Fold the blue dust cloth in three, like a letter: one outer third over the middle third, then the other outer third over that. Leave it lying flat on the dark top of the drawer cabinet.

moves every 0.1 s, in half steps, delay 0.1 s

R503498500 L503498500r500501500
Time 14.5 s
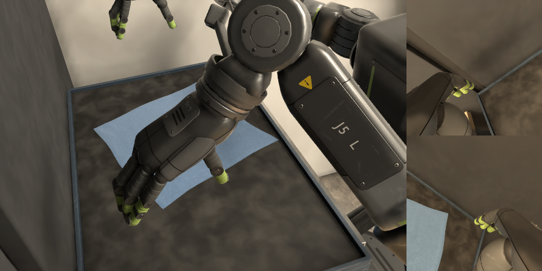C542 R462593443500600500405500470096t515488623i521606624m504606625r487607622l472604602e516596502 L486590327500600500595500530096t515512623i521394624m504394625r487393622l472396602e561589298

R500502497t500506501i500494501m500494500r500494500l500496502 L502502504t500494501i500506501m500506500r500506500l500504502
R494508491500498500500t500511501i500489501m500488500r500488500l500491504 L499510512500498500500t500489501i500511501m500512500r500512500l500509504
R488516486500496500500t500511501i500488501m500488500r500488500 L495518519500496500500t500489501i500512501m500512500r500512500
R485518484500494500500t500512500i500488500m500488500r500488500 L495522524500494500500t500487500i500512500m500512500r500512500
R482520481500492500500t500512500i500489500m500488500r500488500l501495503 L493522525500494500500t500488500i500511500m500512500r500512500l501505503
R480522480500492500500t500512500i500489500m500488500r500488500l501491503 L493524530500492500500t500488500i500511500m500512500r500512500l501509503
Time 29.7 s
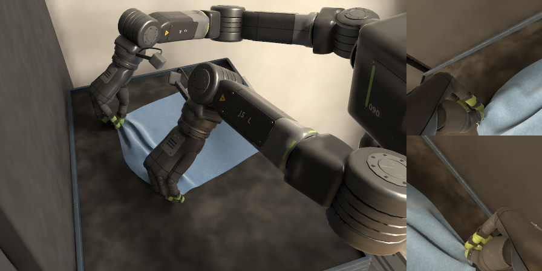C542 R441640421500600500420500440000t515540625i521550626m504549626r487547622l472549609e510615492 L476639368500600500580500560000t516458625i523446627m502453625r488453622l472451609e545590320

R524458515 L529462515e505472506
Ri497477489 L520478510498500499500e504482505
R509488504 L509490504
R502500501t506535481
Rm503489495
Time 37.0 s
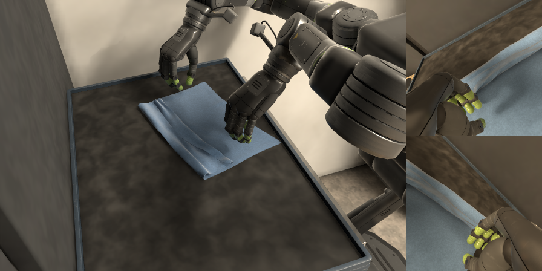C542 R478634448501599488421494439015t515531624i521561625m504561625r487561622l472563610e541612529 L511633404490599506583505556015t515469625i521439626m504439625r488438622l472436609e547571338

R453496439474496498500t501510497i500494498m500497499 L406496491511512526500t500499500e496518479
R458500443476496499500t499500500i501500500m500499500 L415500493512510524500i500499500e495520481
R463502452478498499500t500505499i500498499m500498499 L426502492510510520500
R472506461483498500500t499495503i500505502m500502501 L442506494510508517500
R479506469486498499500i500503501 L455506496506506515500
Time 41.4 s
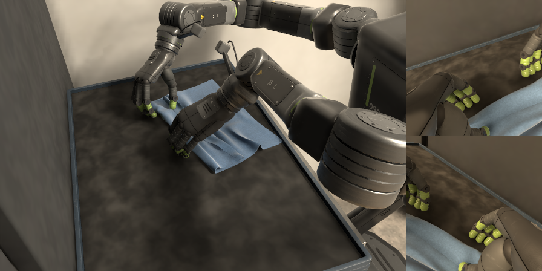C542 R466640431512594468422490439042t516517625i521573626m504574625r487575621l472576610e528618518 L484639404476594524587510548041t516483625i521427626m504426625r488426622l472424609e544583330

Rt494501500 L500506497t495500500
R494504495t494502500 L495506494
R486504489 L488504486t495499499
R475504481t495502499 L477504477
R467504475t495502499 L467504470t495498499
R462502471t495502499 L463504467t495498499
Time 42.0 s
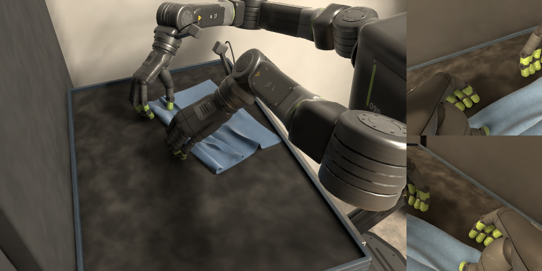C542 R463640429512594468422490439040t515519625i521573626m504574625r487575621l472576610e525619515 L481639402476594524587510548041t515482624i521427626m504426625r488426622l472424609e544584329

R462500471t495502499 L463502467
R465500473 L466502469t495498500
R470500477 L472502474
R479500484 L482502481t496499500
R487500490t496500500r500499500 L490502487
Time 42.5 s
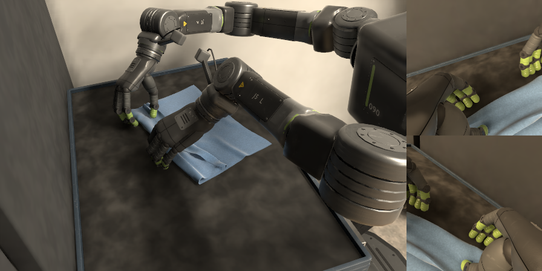C542 R456640423513594469422490439038t514521624i521573626m504574625r487575621l472576610e519620508 L473639396476594524587510548039t515480624i521427626m504426625r488426622l472424609e544586327

L496502492
hold
Rt497499500 L501502496
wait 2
R501488498t500505500i500494500m500495500r500495500l500496499 L501490496t499494500i500506500m500506500r500506500l500505500
R502476501t501510500i500488500m500489500r500490500l500491499 L502480497t500489500i500512500m500511500r500511500l500511500
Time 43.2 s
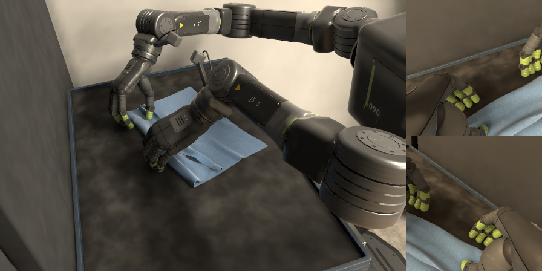C542 R454640422512594468422490439038t514521624i521573626m504574625r487574621l472576610e518620506 L471639395476594524587510548038t515480624i521427626m504426625r488426622l472424609e544587326

R508472506496500505500t501511500i500488500m500488500r500489500l500489500 L509476502498502506500t501488500i500512500m500512500r500512500l500511500
R517480510493498510500t501503500i500498500m500499500r500494500l500494500 L520480507494502511500t502492498i500505499m500503499r500506500l500506500
R524490515489498512500t502514496i499492497m500497498r500494500l500494500 L526490512494502515500t501500500i500503500m500502500l500502500
R522496514490498510500t500502500i500498500m500497500r500498500l500498500 L523496513495500514500t500501500i500502500m500501500r500502500l500503500
R514498508495500506500m500496500 L515500506497500508500t501488497i499509498m501506499r500501500l500502500
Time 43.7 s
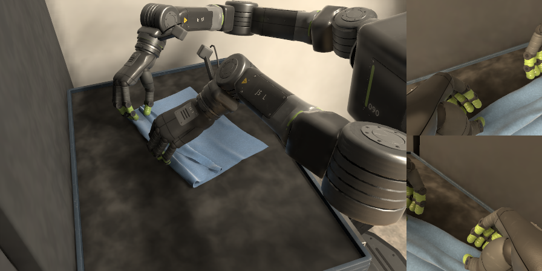C542 R456636424508593465423484439018t515531624i521563625m504565625r487563621l472565609e521620510 L474636395471593521587516547016t515468623i521438625m504436625r488437622l472435610e545584326

Rt499495502i500503501m500500501 Lt500500501i500501500m500502500
R502498497t501511497i500494498m500498499 Lt500498500i500501500m500501500
Rt500500501i500500499m500499500 Lt499505502i500496501
Rt501506498i500496499m500498499 L503498500
R502504497t499494502i500503502m500500501 L503502502501496498500i500498500
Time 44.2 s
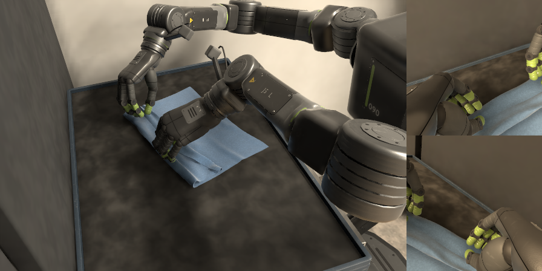C542 R457636425505593463423480439007t515538623i521558624m504561625r487561621l472563609e523620512 L475636396468593520586520546011t515466624i521441625m504440625r488438622l472437609e545584327

R499514492502500497500i500502501 L499512504503488492500
R497522488504500495500 L499520504504486491500
R497524490 L498524503
R502520494 L500520500
R504516495 L500516500
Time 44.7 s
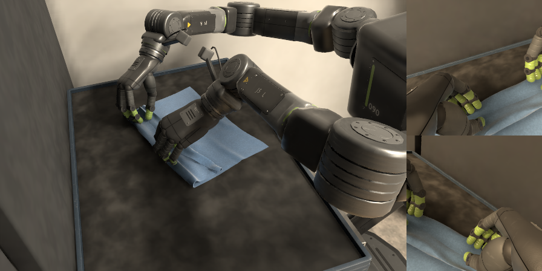C542 R456640423508593464423483439012t515534625i521560625m504561625r487561621l472563609e522621511 L474640397471594520584515553013t515467625i521439625m504440625r488439622l472437610e543586329

hold
Rt500497500 L500512500r500501500
Rt499496501r500500501
Rt499495501 Lt499502500
R502512497t499495501 Lt499503500
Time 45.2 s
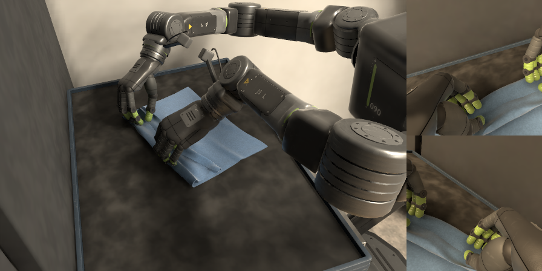C542 R457640423507593464423482439010t516536624i521560625m504561625r488561621l472563609e522622511 L475640397470593519584516553011t516465624i521439625m504439625r488438621l472437609e543587330

Rt499495501 Lt499503501
Rt499494501 Lt499503501r500501500
R502512497501500496500t499491501i500503500m500503500r500505501l501503500 Lt499507501i500496500m500496500r500497500l500496500
R503510500506500489500t498486501i500507500m500507500r500510501l501506500 L503510500504500495500t499512501i500494500m500493500r499493500l500493500
R503510500509500484500t498485501m500506500r500511501l500506500 L504510501506498492500t498513501i500494500r499492500
R504510501511500486500t498485501m500505500r499510501 L506508502506498492500t498514501r499492501
R507510500507500490500r499508501 L508508503503500492500t498513501
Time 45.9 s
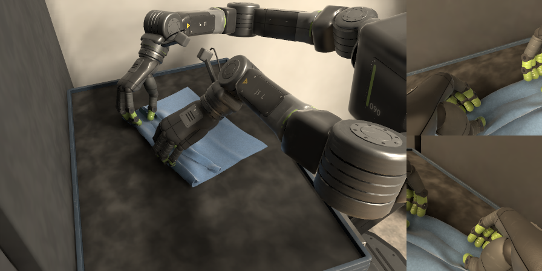C542 R457640423511594466422487439021t515529624i521566625m504565625r488565621l473568609e521621509 L475640398472594521584513553019t516468623i521434625m504434625r487435621l472432610e543587330

R509512502505500494500t499491501m500503500 Lt498513501r500495502
Rm500503501 L504510501
Rt500503500i500498500m500500501r499497501l500495500 L504510501501500498500t499506501r500498501l500501500
R503512500t501513498i500495499m500497500r500492501l500494500 Lt500495500i500503500m500501500r500506501l500505500
Rt502521495i500491497m500494498 Lt500486497i500507498m500503499
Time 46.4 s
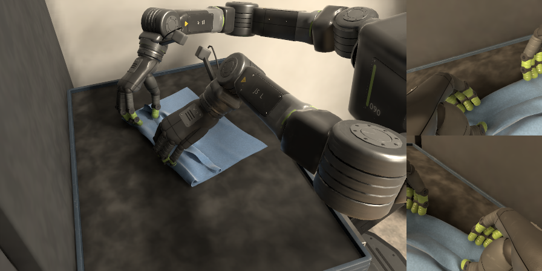C542 R458640424514594469422491438030t515522624i521567625m504568625r488570621l472569609e520620509 L475640398475594522584510554028t516476624i521433625m504433625r488431621l472431609e543587330

Rt502520495i499491498m500494498r500498500 Lt501479494i500510497m500505498r500507500
Rt501509498i500496499r500498500l500498500 L503512502t501485496i500507498m500504499r500506500l501503500
Rt499487504i500508503m500505502r499504500l500506500 Lt500497500i500502500r500506500
Rm500506502r499504501 Lt499515505i500491503m500496502r499503500l501500500
Rr499504501 Lt499516505m500495502r499496500l500494500
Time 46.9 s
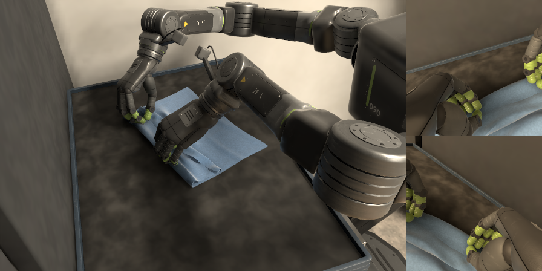C542 R457640424513594469422491438006t516540621i521559624m504562624r488565621l472564609e520620509 L475640398474594521584510554002t516457620i521442623m504438624r488436622l473437610e542587330

R503510500i500503500r499504502 Lr499495500
Rt499496500m500503500 Lr500494500
Rt499496500r498503502 Lt499505501m500499500
Lm500499500
Rt499497501m500502501r498504502 Lt499507501r499496501
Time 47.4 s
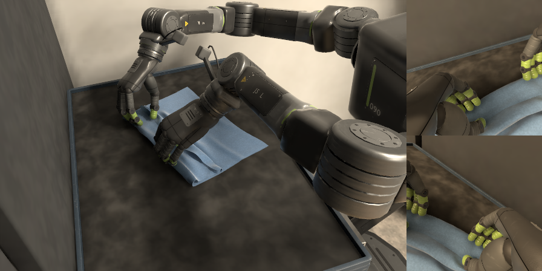C542 R458640424514594469422491438025t515527624i521567625m504567625r488567621l472570609e520620509 L476640398475594522584510554021t516469624i521433626m504433625r488433621l472431610e542587330

Lm500499500r499497502
Rr499504503 Lt499508501
L501510498t499508501r499497502
Rt500498500 Lt498508501
hold
Rm500500501r499505502
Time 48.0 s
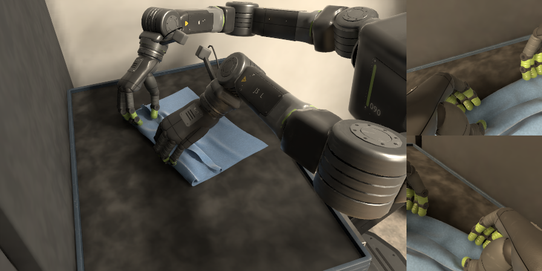C542 R458640424514594469422491438028t515525625i521567625m504568625r487567622l472570609e520620509 L476640398475594522584510554025t515473624i521433626m504432625r488432621l472431610e542587330

hold
Lr499496502
Lt498507501
Rt500496500i500504500m500505500r499510501l500504500 L501510498501502498500t499512501i500496499m500496500r499491502l500495500
R502510501t500492500i500507500m500509499r499514501l500507500 L502508497504502495500t499517500i500491499m500492500r499486501l500491500
R502510501502500494500t500491500i500506500m500510499 L504508498505502494500t499518500i500492500r499484501
R502508501r499513501 L502506497505502494500t499516500r499486501
R501506498502500494500t500495500m500505500 L502506497505502494500r499489501
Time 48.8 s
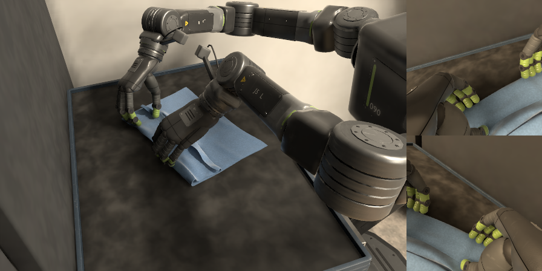C542 R458640424514594470422492438038t515520624i521573625m504574625r488574622l472576609e520620509 L476640398477594524584507553043t515484624i521426625m504426625r487426622l472423610e543587329

Lt499505500
Lt500496500i500502500r500500501l500502500
Rt500503500i500498500m500501500r499500500l500497500 L500508497t501482499i500506499m500503500r500508500l500506500
Rt500511499i500495499m500498500r500492500l500496500 Lt502470496i500512498m500506499r500509500
Rt501519497i500491499m500495500r500491500 Lt503466492i499515496m500508498
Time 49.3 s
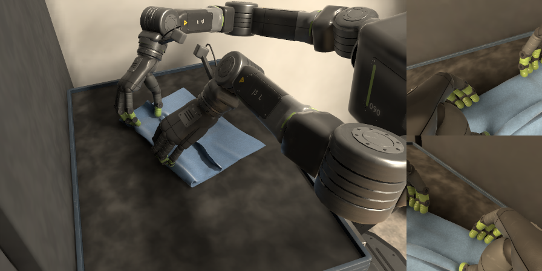C542 R458640424516594470421493438044t515518624i521573625m504579625r488579621l472575609e520620508 L476640398479594525585505553041t515482624i521428625m504426625r488423622l472426610e543588328

Rt501519496i500491498m500494499 Lt502480495i500511498m500508498r499510500l500505500
Rt501510498r500493500l500497500 Lt499516503i500489502m500495501r499499500l500495500
Rt500501500i500498500m500497500r500493500l500495500 L506508502t498524506m500492502r499497500l500493500
R504506501t499496502r500493500 Lr499495500
Rt499495502i500501501l501496500 Lr499496501
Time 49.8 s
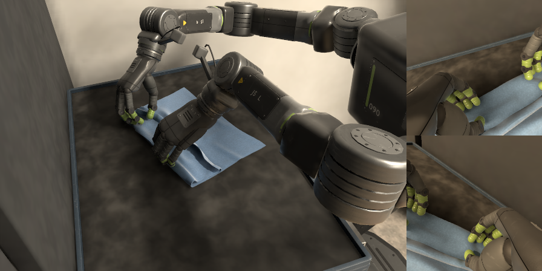C542 R458640424516594470422493438018t516536621i521564624m504572624r488571621l472571609e520620508 L476640398479595525585505553030t516473623i521429625m504428625r488426621l472425610e543588328

Rt499485502i500510501m500503501r499507500l501508500 Lr500496501
Rr499510500
Rm500504501r499511501 Lr499496501
Rr499508501 Lr499496501
Rr499506501 L501506498
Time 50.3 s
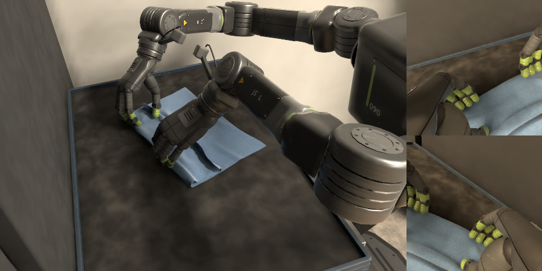C542 R458640424516594470422494438038t515521624i521573625m504574625r488574621l473576609e520620508 L476640398479595525585505553042t515482624i521425626m504425625r488425621l472422610e543588329

R501506498 Lr499496502
Rr499503501
Lr499495502
hold
R506502502r499501502 L506502502
R511498506502498501500 L515496506
R514494508 L520492510502500501500
R516490509m500499499r499498500 L519490512500500503500
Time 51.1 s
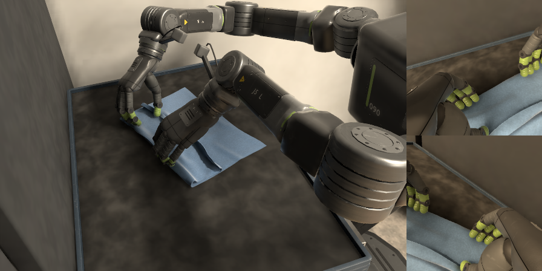C542 R458639425516594470422493438041t515519624i521574625m504575626r487578622l473577609e520620509 L477639399479595525585505553042t515482624i521425626m504424625r487421622l472422610e543587329

R518490509499500502500r500497500 L519492512r500501500
R522490511496500505500m500499500r500497499 L522494511498500503500r501503499
R520498513r501498499 L522500511498500503500r501504499
R517502510498500503500 L517502510499500504500
R511504506 L511504506
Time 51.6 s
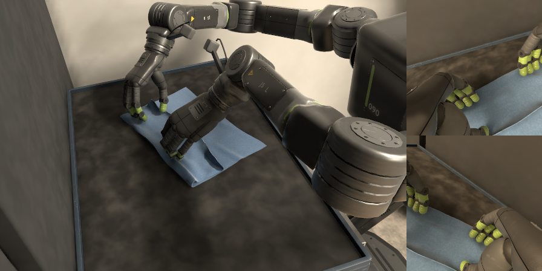C542 R462638427513594469422491438040t515519624i521574625m504574625r487575622l473577609e524619513 L481638402477594524584507553042t515482624i521425626m504424625r487422622l472422610e543586330

L506502499499500502500
R504498498 L504500498
hold
hold
hold
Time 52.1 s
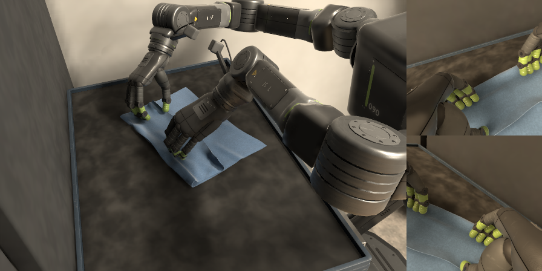C542 R463639428513594469422490438040t515519624i521574625m504574625r487575622l473577609e525619515 L482639403476594523584508553042t515482624i521425626m504424625r488423622l472422610e543586331

hold
R501502498 L501502498
R501504498 L501504498
hold
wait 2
R503496500 L503498500
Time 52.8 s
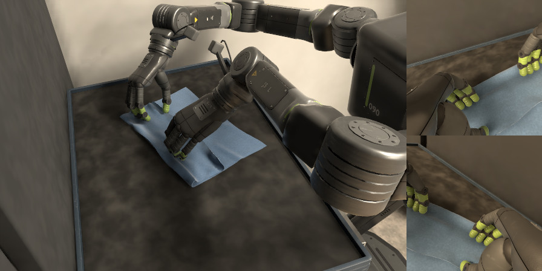C542 R463640428513594469422490438040t515519624i521574625m504574625r487575622l473577609e525620515 L482640403476594524584508553042t515482624i521425626m504424625r488423622l472422610e542587331

R503484500 L503486500
R503470500 L504472498
R500470500507502500500 L508470489498498493500
R498478503516502502500 L517478478494496485500
R491488508527502501500e487492488 L527486465491494476500e509480494
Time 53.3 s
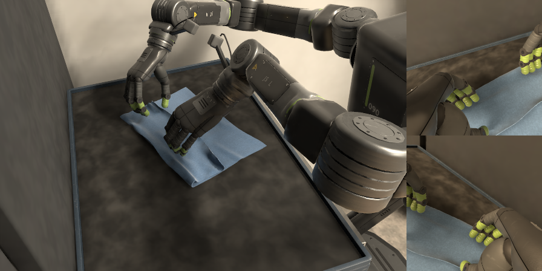C542 R463636429513595471422492438040t515519624i521574625m504574625r487575622l473577609e524618514 L483636402479595522584506553042t515482624i521425626m504424625r488423622l472422610e543585330

R489490512534502501500e471478468 L532490454489494469500e510480493
R486494515540502500500 L536494449487494465500
R488496513539502502500 L537498451487494465500
R489502512533502503500 L531502459487496470500
R493502510526502502500 L524502468490496477500
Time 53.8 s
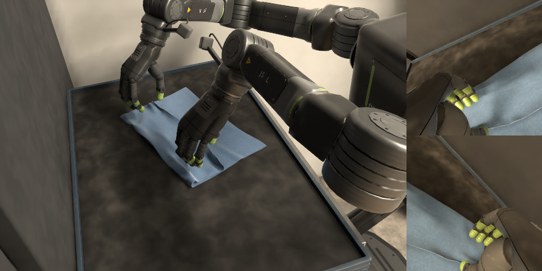C542 R459635433512599499421509440040t515519624i521574625m504574625r487575622l473577609e518613507 L492635391503599512581490558042t515482624i521425626m504424625r488423622l472422610e545581328

R496500505514500501500 L515502484
L508500493496500495500
L504498498
hold
hold
